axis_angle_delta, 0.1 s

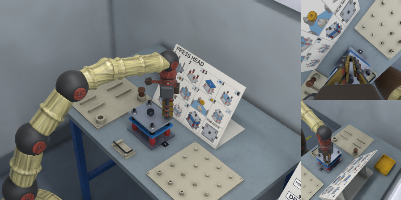R 679 -185 125, 0 0 -100, -87 -49 0, 10. Base. Camera -514 -1050 1470, 59 47 -65, 62 -79 -1

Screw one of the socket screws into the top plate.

position: 0.0 0.1 0.0; rotation: 0.00 0.00 -1.00 27.5; gripper: 0.0
base: 0.0 0.0 0.0
